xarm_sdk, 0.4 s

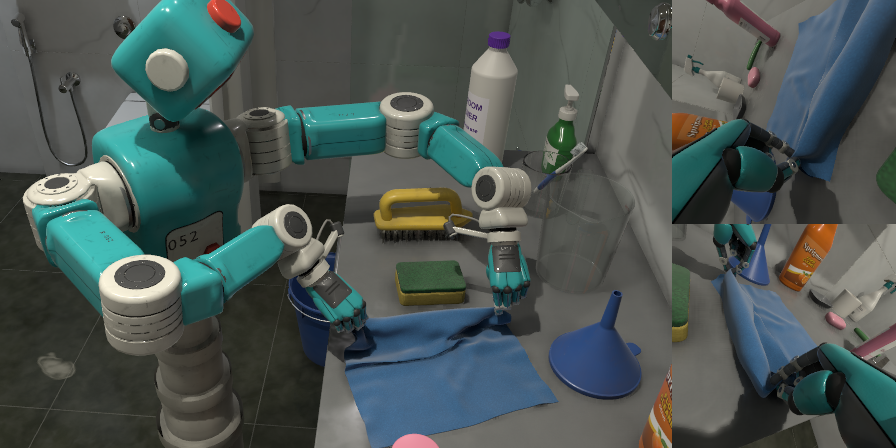R 318 104 36, 2 32 -95, 100 4 4, 0, tips 3 32 78, 12 32 81, 4 30 42, -6 29 37, -14 28 34. L 422 270 38, 9 6 -99, -72 69 -3, 0, tips 10 -27 80, 11 -35 81, 5 -30 42, -6 -28 37, -14 -27 34. Camera 789 -336 654, -62 53 -58, 65 76 1
right.set_servo_cartesian([317.9, 104.3, 35.9, 177.7, -18.5, 92.8])
right.set_gripper_position(0)
right.move_thumb(2.8, 31.9, 78.0)
right.move_index(11.8, 32.2, 80.9)
right.move_middle(4.3, 29.9, 41.6)
right.move_ring(-6.3, 28.5, 37.2)
right.move_little(-14.4, 27.9, 33.5)
left.set_servo_cartesian([422.0, 269.6, 37.6, -178.5, 6.1, -133.5])
left.set_gripper_position(0)
left.move_thumb(9.7, -26.8, 80.3)
left.move_index(11.1, -35.4, 81.2)
left.move_middle(4.6, -29.7, 41.5)
left.move_ring(-6.3, -28.1, 36.9)
left.move_little(-14.2, -27.1, 33.9)

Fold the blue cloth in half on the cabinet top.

right.set_servo_cartesian([324.8, 99.2, 17.6, 179.8, -20.2, 92.0])
right.move_thumb(11.8, 36.2, 76.7)
right.move_index(12.8, 24.4, 76.9)
right.move_middle(4.3, 30.0, 41.6)
right.move_ring(-6.3, 28.6, 37.2)
right.move_little(-14.1, 27.2, 34.3)
left.set_servo_cartesian([429.9, 265.6, 18.9, -179.6, 6.1, -133.6])
left.move_thumb(11.2, -35.8, 76.5)
left.move_index(12.6, -26.3, 77.0)
left.move_middle(4.6, -29.8, 41.6)
left.move_ring(-6.3, -28.2, 36.7)
left.move_little(-14.0, -27.2, 34.0)
